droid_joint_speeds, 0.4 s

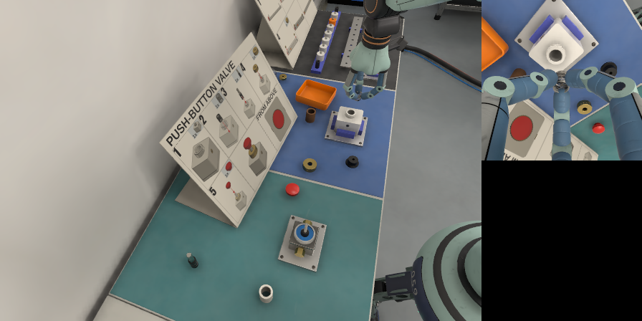R joints 68 20 102 10 56 -163, 179 -440 149, 0 0 -100, 0 100 0, 11, tips 0 -13 145, 11 6 145, -13 7 145. Torso joints 255. Base. Camera 391 218 723, 12 -59 -80, -99 -9 -8

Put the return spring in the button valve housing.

[-0.01, 0.08, 0.01, 0.01, -0.08, 0.00, 1.00, 0.000, 0.000, 0.000, 0.003, 0.000, 0.001, -0.002, -0.003, -0.001, 0.000, 0.000, 0.000, 0.000]
